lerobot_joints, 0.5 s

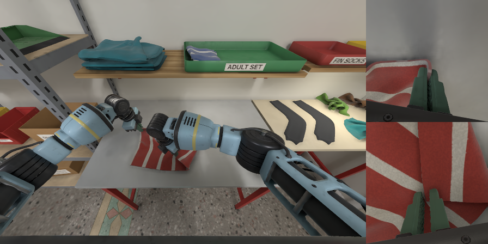R joints 97 -4 -88 70 63 -97 -67, 501 42 778, 6 -21 -98, -64 -76 12, 10. L joints 86 33 -58 74 63 -79 -58, 640 232 793, 21 -17 -96, 98 1 21, 3. Torso joints 395. Base. Head 0 46. Camera 199 0 1300, 70 0 -72, 0 -100 0
{"right_j1.pos": 97.5, "right_j2.pos": -3.7, "right_j3.pos": -87.9, "right_j4.pos": 69.7, "right_j5.pos": 63.2, "right_j6.pos": -96.9, "right_j7.pos": -66.7, "right_grip.pos": 9, "left_j1.pos": 85.6, "left_j2.pos": 32.8, "left_j3.pos": -57.6, "left_j4.pos": 74.2, "left_j5.pos": 62.7, "left_j6.pos": -79.2, "left_j7.pos": -58.4, "left_grip.pos": 2, "t1.pos": 394.6, "forward.pos": 0.0, "left.pos": 0.0, "turn_left.pos": 0.0, "pan.pos": 0.1, "tilt.pos": 45.8}

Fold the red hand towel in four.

{"right_j1.pos": 97.3, "right_j2.pos": -3.3, "right_j3.pos": -88.1, "right_j4.pos": 70.5, "right_j5.pos": 63.6, "right_j6.pos": -97.9, "right_j7.pos": -66.5, "right_grip.pos": 6, "left_j1.pos": 85.7, "left_j2.pos": 32.7, "left_j3.pos": -57.6, "left_j4.pos": 74.0, "left_j5.pos": 62.7, "left_j6.pos": -79.3, "left_j7.pos": -58.4, "left_grip.pos": 2, "t1.pos": 394.5, "forward.pos": 0.0, "left.pos": -0.2, "turn_left.pos": 0.0, "pan.pos": 0.1, "tilt.pos": 45.8}
